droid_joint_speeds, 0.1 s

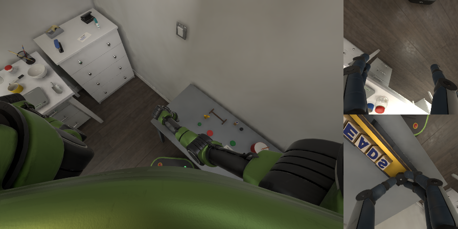R joints -45 18 52 -34 -92 -54, 427 35 66, 1 0 -100, -25 97 0, 14, tips 0 -17 144, 12 15 146, -12 12 145. L joints 65 31 65 -38 -110 -74, 251 741 262, 0 0 -100, -100 0 0, 126, tips 0 75 145, 12 -74 147, -12 -74 147. Torso joints 828. Base. Camera 91 8 1029, 39 3 -92, 8 -100 0

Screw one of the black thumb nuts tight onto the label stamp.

[0.00, 0.01, -0.01, 0.01, -0.02, 0.03, 1.00, 0.000, 0.000, 0.000, 0.000, 0.000, 0.000, 0.000, 0.000, 0.000, 0.00, 0.00, 0.00, 0.00, 0.00, 0.00, 0.00, 0.000, 0.000, 0.000, 0.000, 0.000, 0.000, 0.000, 0.000, 0.000, 0.000, 0.000, 0.000, 0.00]
